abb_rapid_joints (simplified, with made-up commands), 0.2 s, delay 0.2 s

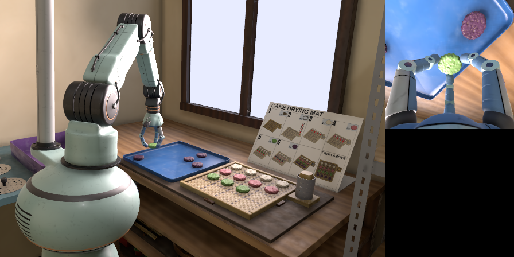R joints -35 46 92 -4 38 -57, 439 320 872, -1 0 -100, -9 100 0, 46, tips 0 -30 147, 27 15 147, -27 16 147. Torso joints 315. Base. Camera -440 -858 1349, 67 70 -26, 73 -69 2
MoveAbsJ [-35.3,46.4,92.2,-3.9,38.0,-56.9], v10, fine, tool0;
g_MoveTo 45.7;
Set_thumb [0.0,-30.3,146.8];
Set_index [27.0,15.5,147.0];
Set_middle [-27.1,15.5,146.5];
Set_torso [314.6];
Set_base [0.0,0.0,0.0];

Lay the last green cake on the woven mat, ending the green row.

MoveAbsJ [-29.6,42.4,100.1,-3.7,33.8,-65.0], v300, fine, tool0;
g_MoveTo 31.0;
Set_thumb [0.0,-21.7,144.3];
Set_index [14.5,8.1,142.5];
Set_middle [-14.8,9.1,142.2];
